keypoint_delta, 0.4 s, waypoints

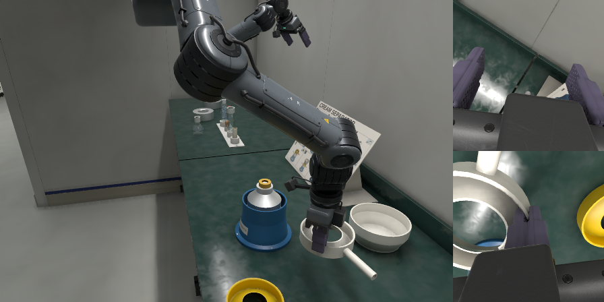R 212 515 594, 0 100 0, -55 0 -84, 4. L 315 141 1471, 54 75 37, 58 -2 -82, 94. Base. Camera 642, -1 41 91, 100 2 0

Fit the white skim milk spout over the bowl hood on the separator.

R498446512488500499510500501 L500500500 B500500500
